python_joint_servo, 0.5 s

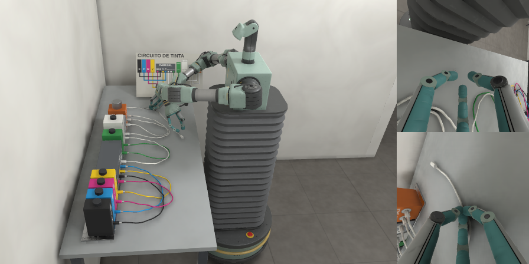R joints 32 67 -61 110 38 -48 -113, 523 -375 17, 69 8 -72, -72 -8 -69, 0, tips 0 -6 147, 6 4 147, -6 3 147. L joints 83 -16 -114 65 158 -127 75, 352 -47 68, -42 49 -77, -50 58 64, 24, tips 0 20 147, 17 -10 147, -17 -10 146. Torso joints 430. Base. Camera 462 1625 1181, -10 -82 -56, -99 9 4
right.servo_j([0.566, 1.173, -1.058, 1.911, 0.671, -0.835, -1.965])
right.gripper.move(0.000)
right.move_thumb(0.000, -0.006, 0.147)
right.move_index(0.006, 0.004, 0.147)
right.move_middle(-0.006, 0.003, 0.147)
left.servo_j([1.446, -0.282, -1.998, 1.128, 2.763, -2.209, 1.303])
left.gripper.move(0.024)
left.move_thumb(0.000, 0.020, 0.147)
left.move_index(0.017, -0.010, 0.147)
left.move_middle(-0.017, -0.010, 0.146)
torso.move(0.430)
base.move(0.000, 0.000, 0.000)

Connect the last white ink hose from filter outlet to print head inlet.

right.servo_j([0.528, 1.288, -1.050, 2.066, 0.748, -0.998, -1.790])
right.move_thumb(0.000, 0.004, 0.142)
right.move_index(-0.007, -0.004, 0.140)
right.move_middle(0.006, -0.004, 0.139)
left.servo_j([1.446, -0.282, -1.998, 1.127, 2.763, -2.210, 1.302])
left.gripper.move(0.023)
left.move_thumb(0.000, 0.020, 0.146)
left.move_index(0.018, -0.010, 0.147)
left.move_middle(-0.018, -0.011, 0.147)
